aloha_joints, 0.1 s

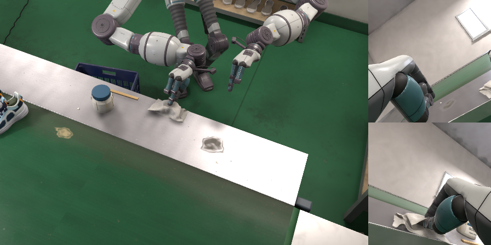R joints 70 53 -50 115 -31 -102 94, 772 -447 843, 55 -58 -60, 26 -56 79, 0, tips 21 47 154, 26 64 155, 9 56 78. L joints 102 22 -72 96 14 -28 54, 855 -226 929, 50 -52 -69, -48 50 -72, 0, tips 30 -54 100, 26 -59 153, 8 -54 93. Torso joints 301. Camera 1678 -797 1997, -55 25 -80, 37 93 4
[1.773, 0.383, -1.265, 1.682, 0.244, -0.496, 0.951, 0.00, 0.030, -0.054, 0.100, 0.026, -0.059, 0.153, 0.008, -0.054, 0.093, 1.218, 0.929, -0.879, 2.000, -0.549, -1.784, 1.648, 0.00, 0.021, 0.047, 0.154, 0.026, 0.064, 0.155, 0.009, 0.056, 0.078, 0.301]

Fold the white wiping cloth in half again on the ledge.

[1.772, 0.383, -1.265, 1.681, 0.243, -0.495, 0.951, 0.00, 0.030, -0.055, 0.100, 0.026, -0.060, 0.153, 0.009, -0.055, 0.093, 1.213, 0.931, -0.905, 2.013, -0.582, -1.800, 1.663, 0.00, 0.023, 0.063, 0.149, 0.028, 0.052, 0.151, 0.009, 0.056, 0.078, 0.302]
